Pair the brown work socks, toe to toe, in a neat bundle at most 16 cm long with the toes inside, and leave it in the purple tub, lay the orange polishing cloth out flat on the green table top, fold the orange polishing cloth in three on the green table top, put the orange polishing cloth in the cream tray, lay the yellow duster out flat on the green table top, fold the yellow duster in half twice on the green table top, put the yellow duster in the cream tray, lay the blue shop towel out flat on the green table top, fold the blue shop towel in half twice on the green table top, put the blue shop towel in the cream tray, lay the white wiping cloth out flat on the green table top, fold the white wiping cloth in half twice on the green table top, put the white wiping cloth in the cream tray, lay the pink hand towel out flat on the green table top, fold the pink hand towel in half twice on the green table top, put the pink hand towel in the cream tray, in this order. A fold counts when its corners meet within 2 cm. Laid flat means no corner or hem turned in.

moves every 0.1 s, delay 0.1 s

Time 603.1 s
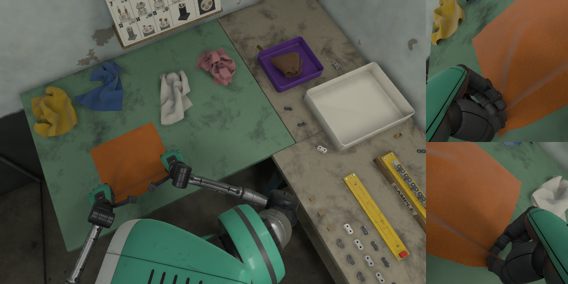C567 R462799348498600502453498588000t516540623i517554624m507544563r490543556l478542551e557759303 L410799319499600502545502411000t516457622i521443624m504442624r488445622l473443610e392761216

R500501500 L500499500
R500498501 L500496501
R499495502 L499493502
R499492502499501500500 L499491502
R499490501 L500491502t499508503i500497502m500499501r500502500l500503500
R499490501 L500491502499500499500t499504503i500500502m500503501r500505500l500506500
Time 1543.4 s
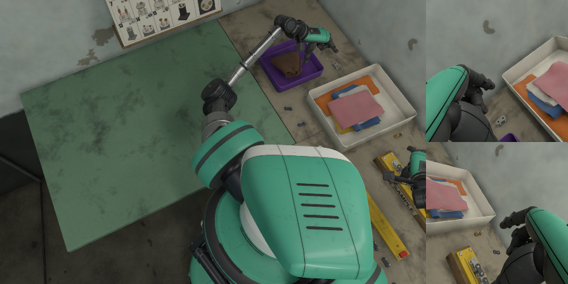C567 R654747335511596524540474588072t515488623i516605623m507544574r490540566l479539559e644720218 L604751444533594489407531481070t515512623i515399625m506457574r490460566l479461560e508737392

hold
hold
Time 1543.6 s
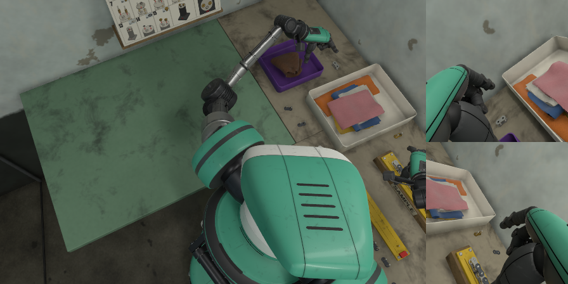C567 R654747335511596524540474588072t515488623i516605623m507544574r490540566l479539559e644720218 L604751444533594489407531481070t515512623i515399625m506457574r490460566l479461560e508737392

done
